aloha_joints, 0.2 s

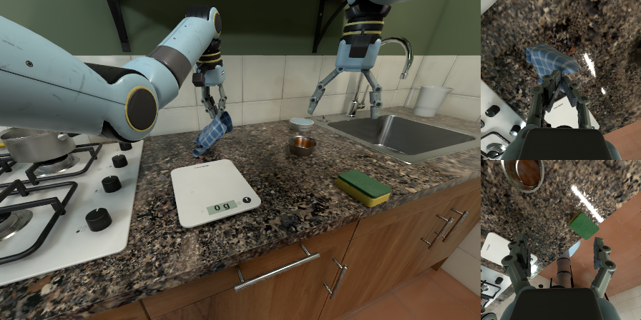R joints 87 -22 10 -1 -96 22, 641 6 170, 0 0 -100, 0 -100 0, 104. L joints 59 11 61 6 -106 5, 665 347 130, 21 3 -98, 19 -98 1, 2. Torso joints 494. Head 24 29. Camera 155 38 289, 80 36 -48, 41 -91 0
[1.025, 0.189, 1.057, 0.107, -1.856, 0.088, 0.02, 1.524, -0.383, 0.176, -0.026, -1.682, 0.380, 1.00, 0.494, 0.422, 0.501]

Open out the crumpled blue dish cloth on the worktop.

[1.042, 0.155, 1.152, 0.082, -1.894, 0.129, 0.00, 1.523, -0.383, 0.176, -0.026, -1.681, 0.380, 1.00, 0.494, 0.423, 0.500]
